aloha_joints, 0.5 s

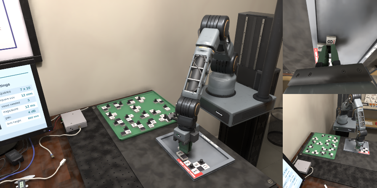R joints -30 41 101 0 38 104, 467 236 823, 1 0 -100, -96 -28 -1, 11. Torso joints 475. Base. Camera 936 817 1441, -39 -80 -45, -89 46 -4
[-0.526, 0.711, 1.762, -0.004, 0.658, 1.813, 0.11, 0.475, 0.000, 0.000, 0.000]

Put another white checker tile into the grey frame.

[-0.528, 0.743, 1.743, -0.008, 0.661, 1.818, 0.00, 0.475, 0.000, 0.000, 0.000]
